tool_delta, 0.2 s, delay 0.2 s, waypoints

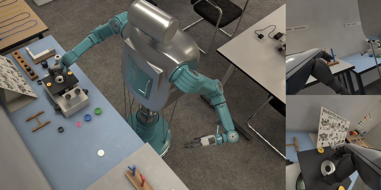R -455 1280 946, -3 100 -10, -93 1 36, 69, tips 15 5 125, 21 88 126, 4 89 125. L 351 1320 549, -72 67 16, 64 55 54, 96, tips 15 12 123, 21 -106 124, 4 -106 125. Base. Camera 1471, 5 84 54, 100 -6 0

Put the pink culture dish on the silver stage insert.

R527496480500498499501t499499500i501500500m500499500 L500499500500499500500 B500500500
